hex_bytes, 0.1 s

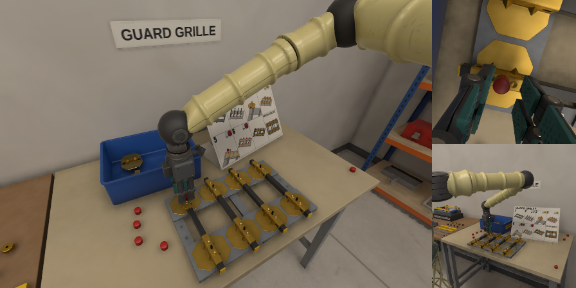R -93 480 411, 0 100 0, 45 0 -89, 32. Base. Camera 555, 1 58 81, 100 -1 0

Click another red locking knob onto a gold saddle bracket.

76D88B7A6800800800B60800800800
